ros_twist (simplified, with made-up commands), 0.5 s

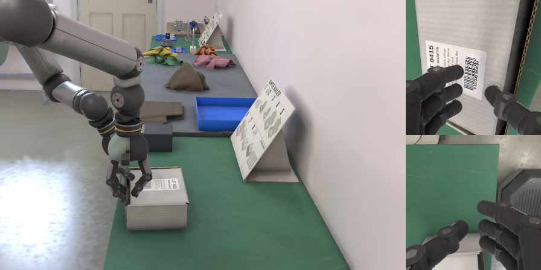R 487 -280 197, 0 0 -100, -100 -6 0, 10, tips 0 -14 145, 23 13 147, 0 13 146, -23 13 146. L 492 -1 119, 50 3 -86, -86 -5 -50, 24, tips 0 22 145, 23 -20 146, 0 -20 147, -23 -20 147. Base. Camera 567 -1405 758, 8 93 -35, 100 -7 4

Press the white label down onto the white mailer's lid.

right_twist: {linear: {x: 0.006, y: 0.015, z: -0.003}, angular: {x: 0.00, y: 0.00, z: 0.00}}
right_gripper: {position: 0.010}
right_thumb: {thumb_x: 0.000, thumb_y: 0.000, thumb_z: 0.000}
right_index: {index_x: 0.000, index_y: 0.000, index_z: 0.000}
right_middle: {middle_x: 0.000, middle_y: 0.000, middle_z: 0.000}
right_ring: {ring_x: 0.000, ring_y: 0.000, ring_z: 0.000}
left_twist: {linear: {x: -0.008, y: 0.164, z: 0.070}, angular: {x: -0.03, y: -0.22, z: -0.37}}
left_gripper: {position: 0.025}
left_thumb: {thumb_x: 0.000, thumb_y: 0.000, thumb_z: 0.000}
left_index: {index_x: 0.000, index_y: 0.000, index_z: 0.000}
left_middle: {middle_x: 0.000, middle_y: 0.000, middle_z: 0.000}
left_ring: {ring_x: 0.000, ring_y: 0.000, ring_z: 0.000}
cmd_vel: {linear: {x: 0.000, y: 0.000}, angular: {z: 0.000}}
